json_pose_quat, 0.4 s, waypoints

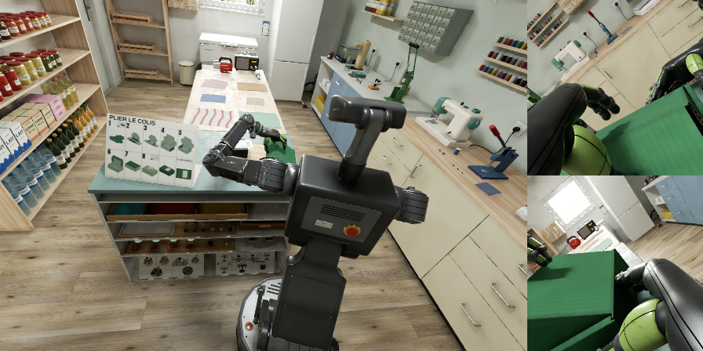R 459 134 915, 33 92 -22, 94 -31 11, 96, tips 15 -12 123, 20 104 125, 4 106 126, -13 107 122, -28 104 102. L 514 253 1002, 12 -36 -93, -28 88 -38, 76, tips 15 0 124, 24 -91 125, 6 -91 125, -10 -40 66, -22 -39 60. Base. Camera -583 192 1701, 77 7 -63, 19 -97 12
{"right": {"position": [0.459, 0.134, 0.915], "rotation": [0.330, -0.612, -0.485, -0.531], "gripper": 0.096, "thumb": [0.015, -0.012, 0.123], "index": [0.020, 0.104, 0.125], "middle": [0.004, 0.106, 0.126], "ring": [-0.013, 0.107, 0.122], "little": [-0.028, 0.104, 0.102]}, "left": {"position": [0.514, 0.253, 1.002], "rotation": [0.031, -0.151, 0.970, -0.189], "gripper": 0.076, "thumb": [0.015, 0.000, 0.124], "index": [0.024, -0.091, 0.125], "middle": [0.006, -0.091, 0.125], "ring": [-0.010, -0.040, 0.066], "little": [-0.022, -0.039, 0.060]}, "base": [0.000, 0.000, 0.000]}

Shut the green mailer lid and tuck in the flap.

{"right": {"position": [0.459, 0.135, 0.915], "rotation": [0.326, -0.612, -0.490, -0.529], "gripper": 0.095, "index": [0.021, 0.107, 0.124], "middle": [0.004, 0.105, 0.126], "ring": [-0.013, 0.106, 0.121], "little": [-0.029, 0.104, 0.103]}, "left": {"position": [0.517, 0.237, 0.986], "rotation": [0.028, -0.151, 0.972, -0.176], "gripper": 0.062, "thumb": [0.016, -0.006, 0.125], "little": [-0.021, -0.039, 0.059]}, "base": [0.000, 0.000, -0.001]}
